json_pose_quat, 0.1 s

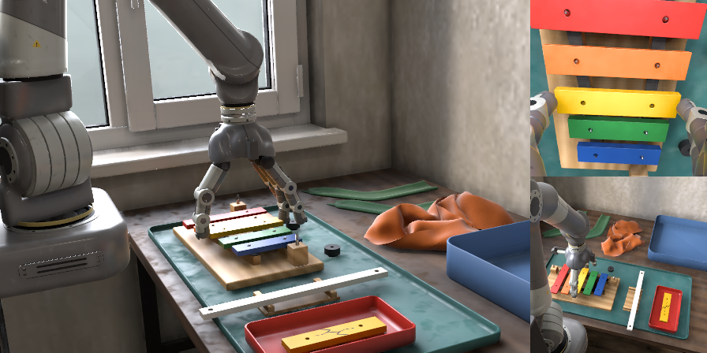R 382 15 826, 0 0 -100, 100 4 0, 132, tips 0 -80 177, 30 105 172, 0 76 180, -30 95 176. Camera 22 -1067 1197, 34 91 -25, 93 -36 -5
{"arm": {"position": [0.382, 0.015, 0.826], "rotation": [0.002, -0.694, -0.720, -0.001], "gripper": 0.132, "thumb": [0.000, -0.080, 0.177], "index": [0.030, 0.105, 0.172], "middle": [0.000, 0.076, 0.180], "ring": [-0.030, 0.095, 0.176]}}

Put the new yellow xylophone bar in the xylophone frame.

{"arm": {"position": [0.382, 0.015, 0.823], "gripper": 0.118, "thumb": [0.000, -0.067, 0.180], "index": [0.030, 0.109, 0.169], "middle": [0.000, 0.055, 0.183]}}
